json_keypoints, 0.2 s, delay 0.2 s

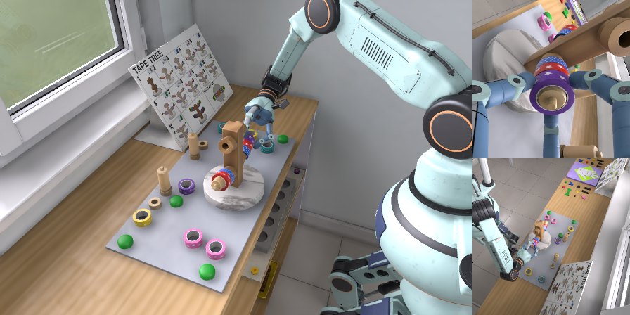R 440 -78 114, 0 95 -30, 90 14 42, 42, tips 0 -28 145, 25 15 146, -26 15 146. Base. Camera 147 674 708, 31 -71 -63, -92 -40 -1
{"arm": {"points": [440.6, -192.4, 150.2, 412.6, -82.3, 100.6, 468.1, -73.8, 126.7], "thumb": [0.0, -27.7, 145.3], "index": [25.2, 15.1, 145.8], "middle": [-25.7, 15.0, 145.7]}, "base": [0.0, 0.0, 0.000]}

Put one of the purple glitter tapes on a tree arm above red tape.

{"arm": {"points": [440.5, -190.6, 149.2, 402.7, -81.9, 95.4, 477.6, -70.6, 130.5], "thumb": [0.0, -39.9, 146.3], "index": [33.9, 19.6, 146.8], "middle": [-34.3, 19.6, 146.7]}}
